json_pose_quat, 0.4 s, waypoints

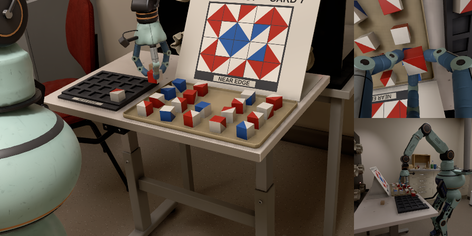R 478 20 817, 0 -1 -100, 70 71 0, 35, tips 0 -24 147, 22 13 147, -23 14 147. Base. Camera -538 -780 1312, 72 52 -45, 55 -83 -9
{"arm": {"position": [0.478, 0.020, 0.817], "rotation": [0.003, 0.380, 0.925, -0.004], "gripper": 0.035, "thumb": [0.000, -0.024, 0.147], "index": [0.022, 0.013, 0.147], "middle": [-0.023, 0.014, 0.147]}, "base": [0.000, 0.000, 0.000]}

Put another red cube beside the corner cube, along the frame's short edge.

{"arm": {"position": [0.465, 0.109, 0.805], "rotation": [-0.001, 0.382, 0.924, -0.001], "gripper": 0.020, "thumb": [0.000, -0.019, 0.145], "index": [0.017, 0.010, 0.145], "middle": [-0.018, 0.010, 0.145]}}
